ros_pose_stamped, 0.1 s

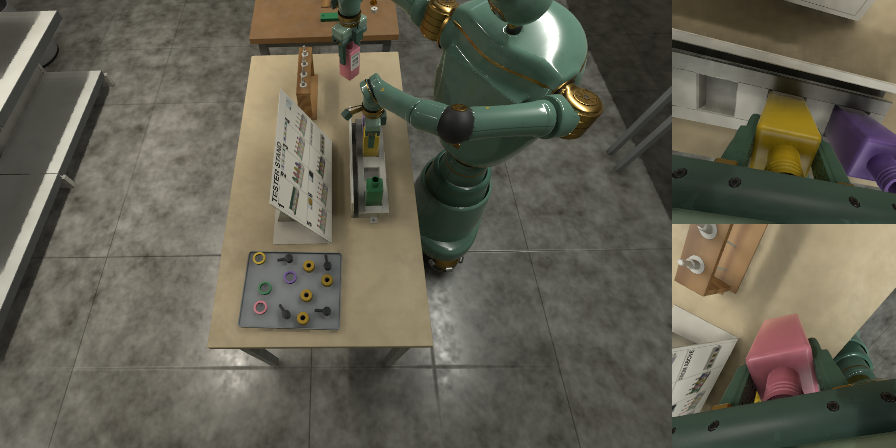R 308 -391 257, 0 0 -100, -99 -16 0, 51. L 380 -173 104, 0 0 -100, -58 -81 0, 51. Base. Camera 929 443 1071, -24 -38 -89, -81 58 -3
right_pose: {position: {x: 0.3076, y: -0.3913, z: 0.2572}, orientation: {x: -0.762, y: 0.648, z: 0.000, w: 0.000}}
right_gripper: {position: 0.0514}
left_pose: {position: {x: 0.3799, y: -0.1732, z: 0.1037}, orientation: {x: -0.952, y: 0.305, z: -0.001, w: 0.002}}
left_gripper: {position: 0.0514}
base: {forward: 0.0000, left: 0.0000, turn_left: 0.000}

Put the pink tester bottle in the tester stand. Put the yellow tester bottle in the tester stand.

right_pose: {position: {x: 0.3076, y: -0.3912, z: 0.2574}, orientation: {x: -0.762, y: 0.648, z: 0.000, w: 0.000}}
right_gripper: {position: 0.0450}
left_pose: {position: {x: 0.3805, y: -0.1732, z: 0.0957}, orientation: {x: -0.952, y: 0.306, z: -0.002, w: 0.002}}
left_gripper: {position: 0.0445}
